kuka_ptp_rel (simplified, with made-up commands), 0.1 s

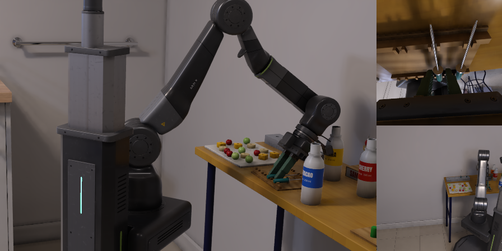R joints 55 41 85 -6 89 -8, 208 -362 845, -42 42 -81, -71 -71 0, 25. Torso joints 337. Base. Camera -1405 -838 1352, 88 41 -22, 43 -90 4

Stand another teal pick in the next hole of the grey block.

GRIP(16.7)
